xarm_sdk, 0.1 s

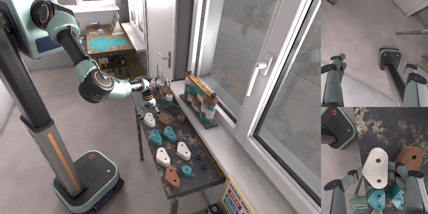R 298 -479 48, 0 0 -100, 83 -55 0, 52, tips 0 -35 145, 12 34 146, -12 34 146. L 424 326 177, 0 0 -100, 0 -100 0, 126, tips 0 75 145, 12 -74 147, -12 -74 147. Base. Camera -295 -1039 782, 61 49 -62, 62 -78 0
right.set_servo_cartesian([297.7, -479.0, 48.2, 179.8, 0.2, 56.4])
right.set_gripper_position(351)
right.move_thumb(0.0, -34.9, 145.3)
right.move_index(11.5, 34.3, 146.3)
right.move_middle(-11.5, 34.3, 146.5)
left.set_servo_cartesian([424.3, 325.9, 176.7, -180.0, 0.0, 0.0])
left.set_gripper_position(850)
left.move_thumb(0.0, 75.1, 145.4)
left.move_index(11.5, -74.1, 146.5)
left.move_middle(-11.5, -74.1, 146.5)
base.move(0.0, 0.0, 0.0)

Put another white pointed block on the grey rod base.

right.set_servo_cartesian([308.6, -475.9, 85.0, 178.7, 0.0, 56.4])
right.set_gripper_position(253)
right.move_thumb(0.0, -12.2, 139.4)
right.move_index(11.5, 16.8, 142.5)
right.move_middle(-11.5, 15.7, 142.5)
left.set_servo_cartesian([424.2, 326.2, 176.7, -180.0, 0.0, 0.0])
base.move(0.0, 0.1, 0.0)
